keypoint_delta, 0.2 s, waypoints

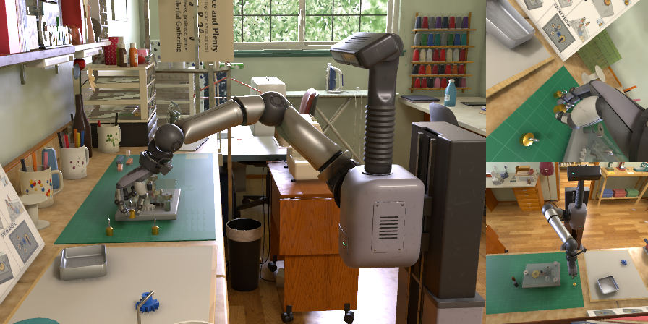R -273 434 1296, 0 100 0, -100 0 -5, 8, tips 11 27 104, 21 48 105, 5 48 105, -8 36 47. Base. Camera 496, 0 23 97, 100 0 0

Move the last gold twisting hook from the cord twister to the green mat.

R500536496490500499507499500t502515495i498492497m500494497r500499501 B500500500
